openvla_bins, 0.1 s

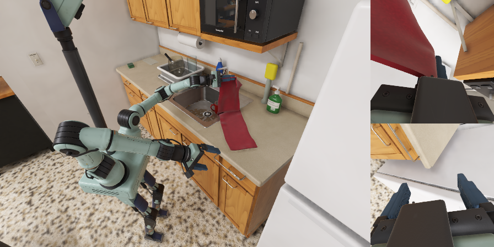R 110 156 804, 84 25 48, 47 -77 -43, 94. L 282 -276 1112, 100 -9 -2, -9 -96 -25, 8. Camera 1706, -10 -77 -63

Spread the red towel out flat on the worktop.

128 128 128 128 128 128 254 132 146 124 135 127 130 0
